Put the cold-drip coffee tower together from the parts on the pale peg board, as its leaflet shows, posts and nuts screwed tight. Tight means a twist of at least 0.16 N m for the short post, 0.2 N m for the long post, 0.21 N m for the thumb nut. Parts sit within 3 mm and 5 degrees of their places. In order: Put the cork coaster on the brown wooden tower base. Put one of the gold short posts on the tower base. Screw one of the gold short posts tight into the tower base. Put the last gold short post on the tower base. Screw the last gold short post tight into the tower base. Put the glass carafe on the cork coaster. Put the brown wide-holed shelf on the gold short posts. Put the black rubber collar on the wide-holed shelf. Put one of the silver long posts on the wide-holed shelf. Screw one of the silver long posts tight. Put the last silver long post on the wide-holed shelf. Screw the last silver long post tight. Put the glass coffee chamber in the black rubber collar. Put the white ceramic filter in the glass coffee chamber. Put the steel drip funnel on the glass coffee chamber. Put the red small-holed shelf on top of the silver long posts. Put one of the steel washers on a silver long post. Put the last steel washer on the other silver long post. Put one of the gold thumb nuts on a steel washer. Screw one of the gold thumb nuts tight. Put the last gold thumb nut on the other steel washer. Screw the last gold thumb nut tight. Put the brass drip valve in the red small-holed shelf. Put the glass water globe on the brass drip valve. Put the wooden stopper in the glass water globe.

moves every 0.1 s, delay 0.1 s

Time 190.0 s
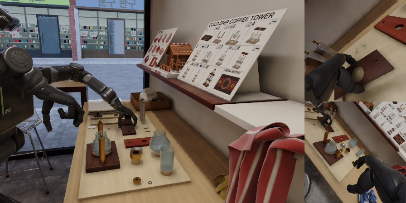C517 R434564398501600500583499556063t515508625i524585626m506586626r490540566l478539559e378522314 L467624545501600501403501475075t515499625i524409626m506409625r490460563l479460557e381547579

Lr500500497l500500498
hold
Lt501479500r500499497l500499498
hold
Lr500499498l500499498
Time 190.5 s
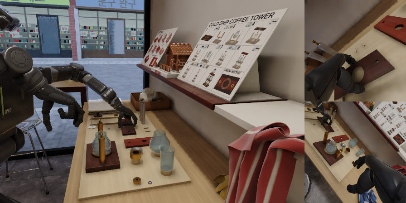C517 R434564398501600500583499556063t515508625i524585626m506586626r490540566l478539559e378522314 L467624545501600501403501475075t515499625i524409625m506409625r490459558l478459554e381547579

hold
L500498499r499499498l500499498
hold
hold
hold
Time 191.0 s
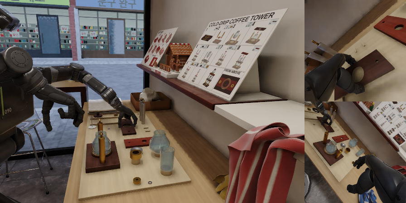C517 R434564398501600500583499556063t515508625i524585626m506586626r490540566l478539559e378522314 L467624545501600501403501475075t515499625i524409625m506409625r490458556l478458551e381547578

L499485498
L500471493
L504466475
L508467456e524490492
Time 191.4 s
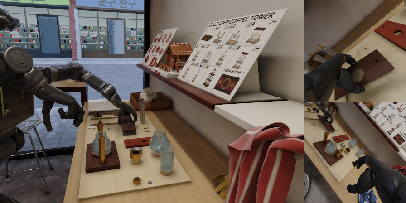C517 R434564399501600500583499556063t515508625i524585626m506586626r490540566l478539559e378522314 L468615540501600500403501475075t515499625i523409625m506409625r490458556l478458551e381545578

L510468444e537487485
L510468442e540487481
R500499499 L507469442e540487478
L504469443499499500500e539486475
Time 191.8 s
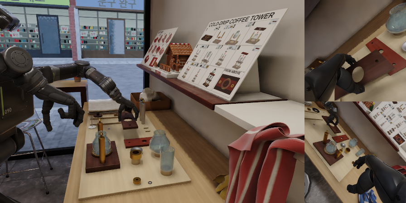C517 R434564398501600500583499556063t515508625i524585626m506586626r490540566l478539559e378522314 L471602516501600501403501475075t515499625i523409625m506409625r490458556l478458551e397540571

L498468444e536485473
L491467444e533484472
L483467445499500500500e529483472
L477468448498500500500e525480471
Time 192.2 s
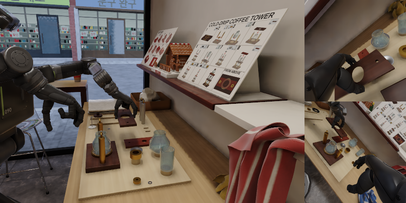C517 R434564398500600500583500556063t515508625i524585626m506586626r490540566l478539559e378522314 L468589493501600500404501474075t515499625i523409625m506409625r490458556l478458551e411533559

L472469449498500499500
L469472451498500499500
L467472451498500499500
L468475453498499500500e520479460
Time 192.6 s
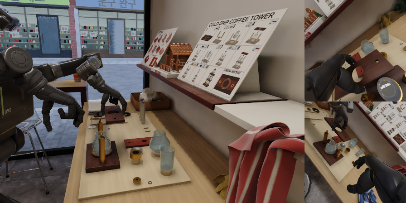C517 R434564398501600500583499556063t515508625i524585626m506586626r490540566l478539559e378522314 L456576471503600497404502473075t515499625i523409625m506409625r490458556l478458551e421525545

L474493463498500500500e516488466
L482512476e513500477
L491523491e508509488
L497522499499500500500
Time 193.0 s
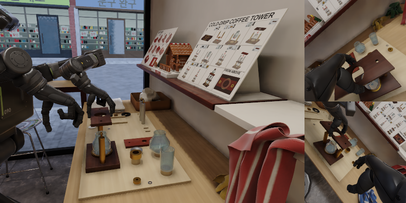C517 R434564398501600500583499556063t515508625i524585626m506586626r490540566l478539559e378522314 L448579459503600495404502473075t515499625i523409625m506409625r490458556l478458551e427523534

L499515502
L499506502
hold
hold
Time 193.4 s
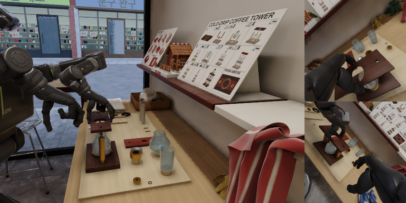C517 R434564398501600500583499556063t515508625i524585626m506586626r490540566l478539559e378522314 L448583459503600495404502473075t515499625i523409625m506409625r490458556l478458551e427526534

hold
hold
hold
L499499502
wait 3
L499502501501500501500
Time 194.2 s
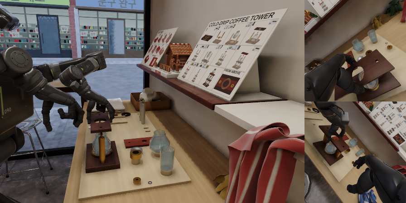C517 R434564398501600500583499556063t515508625i524585626m506586626r490540566l478539559e378522314 L448584460503600495404501473075t515499625i523409625m506409625r490458556l478458551e427526534

L499505502
L499505503
L499503503
L499501500
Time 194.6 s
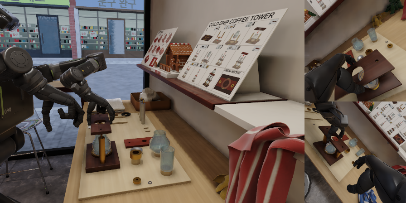C517 R434564398501600500583499556063t515508625i524585626m506586626r490540566l478539559e378522314 L447586460502600496404501473075t515499625i523409625m506409625r490458556l478458551e427527534

L500500497
L501500498
L501500502
L499499504t501480500i501510501m499511499r500499500
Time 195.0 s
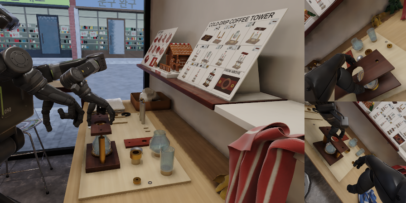C517 R434564398501600500583499556063t515508625i524585626m506586626r490540566l478539559e378522314 L448586460502600496404501473075t515499625i523409625m506409625r490458556l478458551e428527534

L498499504
L498499500
L499499497
L498499498
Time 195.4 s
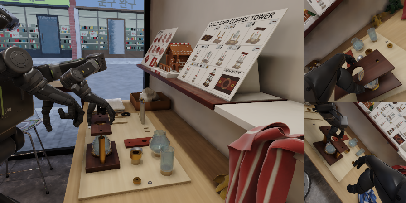C517 R434564398501600500583499556063t515508625i524585626m506586626r490540566l478539559e378522314 L448586459502600496404501473075t516499625i525409626m506409625r490457556l478458551e428527533

L497499501
L496499503
hold
L498499501
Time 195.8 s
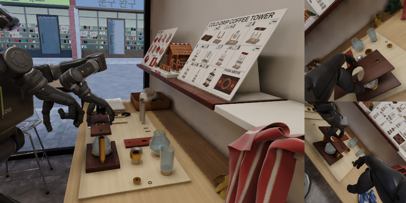C517 R435564398501600500583499556063t515508625i524585626m506586626r490540566l478539559e378522314 L447586460502600495404501473075t516499625i525409626m506409625r490457556l478458551e428527534

L499499498
L499500499
L500500502
Lt500480500i499511500
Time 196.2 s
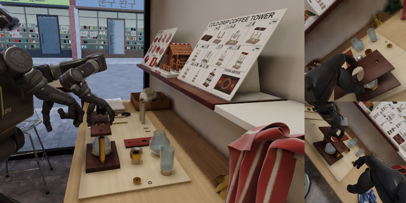C517 R434564398501600500583499556063t515508625i524585626m506586626r490540566l478539559e378522314 L447587460502600496404501473075t515499625i525409626m506409625r490457556l478458551e428528533

L500500502
hold
hold
hold
L499501501499500499500
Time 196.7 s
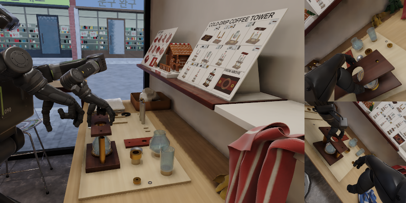C517 R434564398501600500583499556063t515508625i524585626m506586626r490540566l478539559e378522314 L448587460502600496404501473075t515499625i524409626m506409625r490457556l478458551e428528534

L498503501498500499500
L498503502
L499501503
L501501501
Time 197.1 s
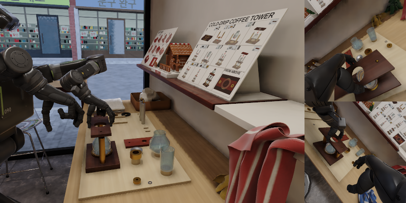C517 R434564398501600500583499556063t515508625i524585626m506586626r490540566l478539559e378522314 L447588460503600494404501473075t515499625i524409626m506409625r490457556l478458551e428529535

L501501499
L501500500
L500499502
L499499503
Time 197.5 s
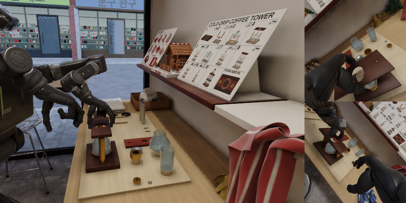C517 R434564398501600500583499556063t515508625i524585626m506586626r490540566l478539559e378522314 L448589460503600494404501473075t515500625i524410626m506410625r490457556l478458551e428530535

L498499503
L498499501
L498499499
L498499499
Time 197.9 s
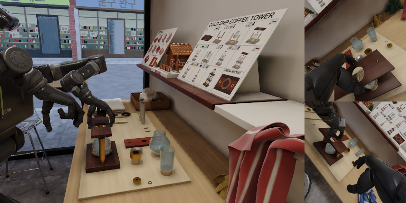C517 R434564398501600500583499556063t515508625i524585626m506586626r490540566l478539559e378522314 L448589460503600494404501473075t515499625i524410626m506410625r490457556l478458551e428530534

L497499501
L497499502
L497499503
L498499500
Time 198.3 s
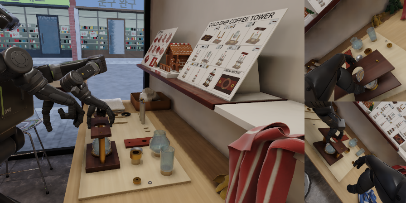C517 R435564398501600500583499556063t515508625i524585626m506586626r490540566l478539559e378522314 L447589460503600494404501473075t515499625i524410626m506409625r490457556l478458551e428530535

L499499498
L499500499
L499500501
L499500502
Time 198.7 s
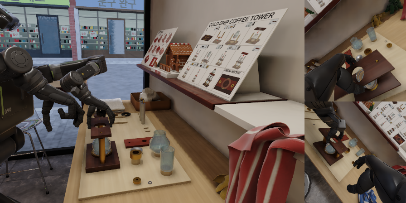C517 R434564398501600500583499556063t515508625i524585626m506586626r490540566l478539559e378522314 L447589460503600494404501473075t515499625i524410626m506410625r490457556l478458551e428530534

L499500502
L499500501
hold
hold
hold
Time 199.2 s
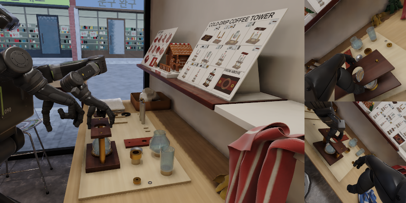C517 R434564398501600500583499556063t515508625i524585626m506586626r490540566l478539559e378522314 L447590460503600494404501473075t515499625i524410626m506410625r490457556l478458551e428530534

L499503501e500498498
L499507500
L499505500
L499501501t500485500i499508500m500508499
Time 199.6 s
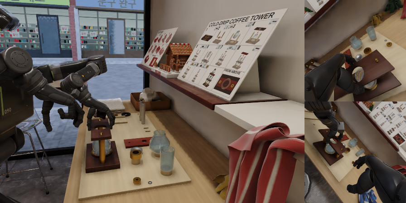C517 R434564398501600500583499556063t515508625i524585626m506586626r490540566l478539559e378522314 L447591460503600494404501473075t515499625i524410626m506410625r490457556l478458551e428530534

L499501501t500495500i500503500m500503500
Lt500501500i500499500m500499500
Li500499500m500499500
Lt500501500i500498500m500498500
Lt500502500i500498500m500498500
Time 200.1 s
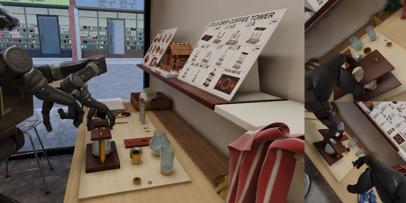C517 R434564398501600500583499556063t515508625i524585626m506586626r490540566l478539559e378522314 L447592460503600494404501473079t515502624i524407625m506407625r490457556l478458551e428530534

Lt500506500i500493500m500493500r500501501l500501501
Lt500507500i500492500m500491500r500503503l500500503
Li500494500r500502506l500501504
Li500497500r500501504l501502506
L499497501r500500503
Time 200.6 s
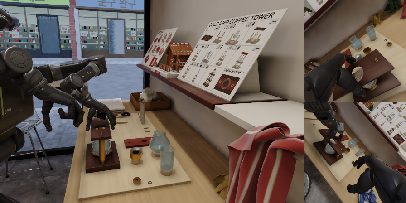C517 R434564398501600500583499556063t515508625i524585626m506586626r490540566l478539559e378522314 L447592460503600494404501473095t515509624i524399625m506398625r490460560l478459555e428530534

L499487501m501499500r500500502l500500502
L499476502r500500502l500500502
L499476502r500500502
L499483501r500500502
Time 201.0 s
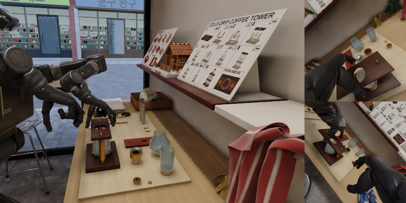C517 R434564398501600500583499556063t515508625i524585626m506586626r490540566l478539559e378522314 L447585460503600494404501473096t514509624i524398625m507398625r490460563l478460558e427527535

L499491500r500500502
L500495500r500500502
hold
hold
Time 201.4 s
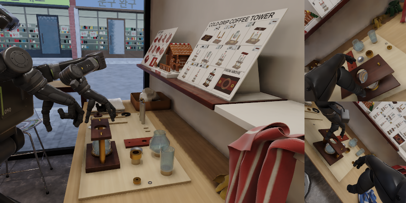C517 R434564398501600500583499556063t515508625i524585626m506586626r490540566l478539559e378522314 L447582460503600494404501473096t514509624i524398625m507397625r490460566l478460559e427526535

L499499501
hold
L499497502
L500487507
L500479515500501500500t501496500i500502500m500503500
L501488534501504500500t501495500i500504500m500505500e477498538
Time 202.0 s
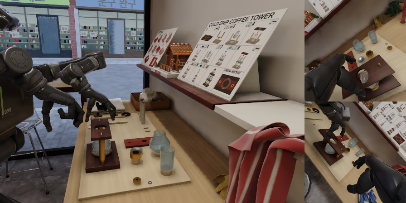C517 R434564398501600500583499556063t515508625i524585626m506586626r490540566l478539559e378522314 L448579461503600494404501473096t515509624i524398626m507398625r490460566l478460559e425524538

L502502553501507500500t500496500i500504500e465508556
L503512561500508500500t500492501i500503500m500504500r500500499l501500500e453518564
L503513561500508500500t500499500i500501500m500501500r500499500
L503514561501508500500t500501500r500499500
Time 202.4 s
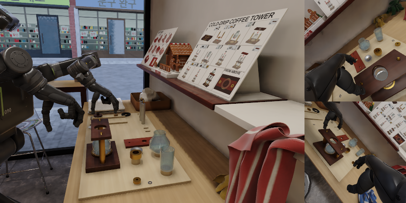C517 R434564398501600500583499556063t515508625i524585626m506586626r490540566l478539559e378522314 L449580483502600494402501483083t515501625i524403626m507403625r490460566l479460559e407530563

L503514562501508500500r500500501l500501500
L503514562501508500500
L504514563501507500500
L505513563501507499500
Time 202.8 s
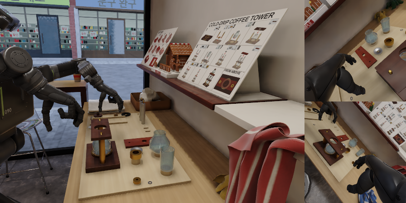C517 R434563398501600500583499556063t515508625i524585626m506586626r490540566l478539559e378522314 L451587509501600495400501495086t515504624i524403626m507403625r490460567l479461559e380540579

L505513562501508499500
L504513562502508500500
L503513562502508500500
L504514562501508500500
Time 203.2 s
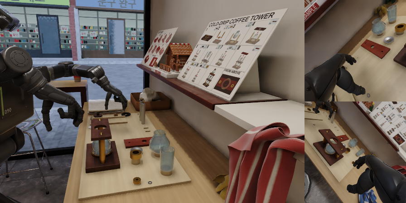C517 R434563398501600500583499556063t515508625i524585626m506586626r490540566l478539559e378522314 L452593536501600497400501506086t515504624i524403626m507403625r490460567l479461559e360544583

L506515563501508500500
L507515562502508500500
L506515560502508500500
L505515561501508499500
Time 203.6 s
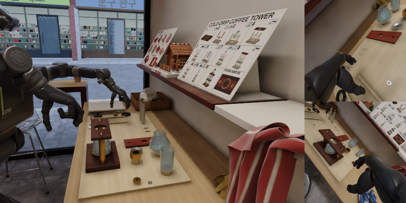C517 R434563398501600500583499556063t515508625i524585626m506586626r490540566l478539559e378522314 L455599563500600498401501517086t515504624i524403626m507403625r490460567l479461559e355545583

L504515562501508499500
L503514561502508500500
L503514559502508500500
L503516552502507500500
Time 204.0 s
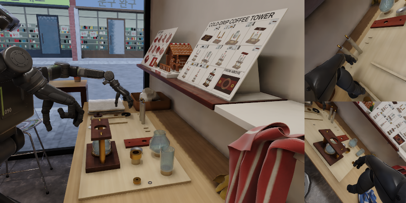C517 R434563399501600500583499556063t515508625i524585626m506586626r490540566l478539559e378522314 L457606589500600499404501529086t515504624i524403626m507403625r490460567l479461559e362545583

L504518544502506500500e531499497
L503520526501504500500e527499496
L503518510
L500514500
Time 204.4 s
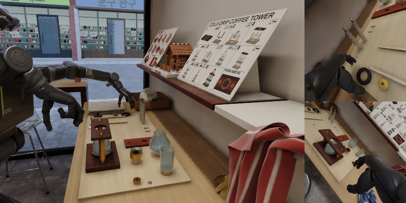C517 R434564399501600500583499556063t515508625i524585626m506586626r490540566l478539559e378522314 L458614605500600499407501536086t515504624i524403626m507403625r490460567l479461559e372545581

L500505499
hold
hold
hold
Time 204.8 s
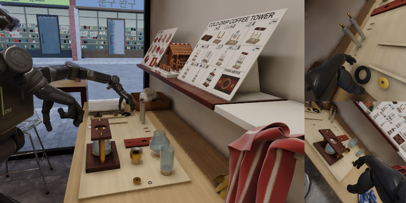C517 R434563399501600500583499556063t515508625i524585626m506586626r490540566l478539559e378522314 L458617605500600500407500536086t515504624i524403626m507403625r490460567l479461559e373546581

hold
hold
L500498497
hold
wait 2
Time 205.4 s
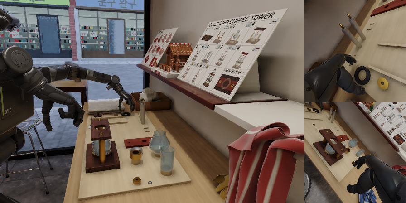C517 R434563399501600500583499556063t515508625i524585626m506586626r490540566l478539559e378522314 L458617604500600500407500535086t515504624i524403626m507403625r490460567l479461559e373546581

L500507497
L500515496
L500518497
L500515499
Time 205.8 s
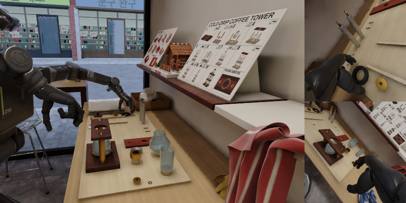C517 R434563399501600500583499556063t515508625i524585626m506586626r490540566l478539559e378522314 L458622604500600500407500536086t515504624i524403626m507403625r490460567l479461559e374547580

L500509499501500499500
hold
hold
Lt500497500i500502500m500503500
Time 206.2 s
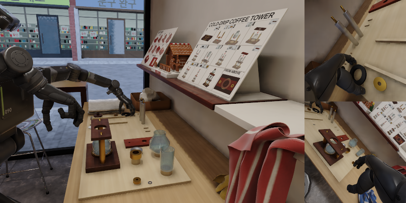C517 R434563399501600500583499556063t515508625i524585626m506586626r490540566l478539559e378522314 L458625604501600500407501536086t515504624i524403626m507403625r490460567l479461559e374548580

Lt500495500i500504500m500505500
Lt500495500m500505500
Lt500495500i500504500m500505500
Lt500495500i500504500m500505500
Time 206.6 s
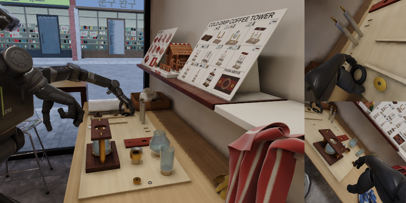C517 R434563399501600500583499556063t515508625i524585626m506586626r490540566l478539559e378522314 L458625604501600500407501536075t515498624i524408626m507409625r490460567l479461559e374548580

Lt500495500i500504500m500505500
Lt500495500i500504500m500505500
Lt500496500i500504500m500505500
Lt500496500i500504500m500505500
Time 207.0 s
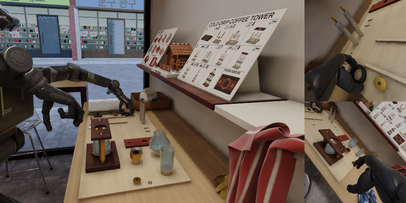C517 R434563399501600500583499556063t515508625i524585626m506586626r490540566l478539559e378522314 L458625604501600500407501536064t515493624i524413626m506414625r490460567l479461559e374548580

Lt500501500i500504500m499500500
Li500504500m500499500
Li500499500
Lt500493500i500501500m500503500r500500499
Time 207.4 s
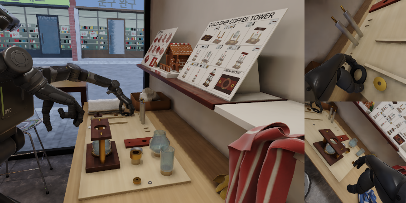C517 R434563399501600500583499556063t515508625i524585626m506586626r490540566l478539559e378522314 L458625604501600500407501536064t515494624i524415626m506414625r490460567l479461559e374548580

Lt500488500i500504500m500506500r500500497l501499498
Lt500484499i499507500m500508499
L500497499r500500497l501500497
L500486497t501485499i499508500m500508499r500500497l500500498
L499475492i500508499r500500497l500500498
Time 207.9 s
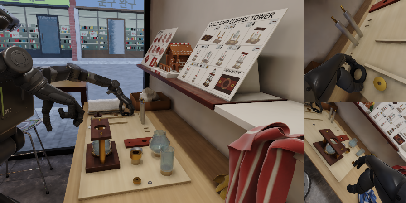C517 R434564399501600500583499556063t515508625i524585626m506586626r490540566l478539559e378522314 L458624604501600501407501536060t515491624i523416626m506416625r490460563l479461557e373547581

L497472474r500500497l500500498
L495474455r500500497l501499498
L495476443
L496478441r500499497l500499498
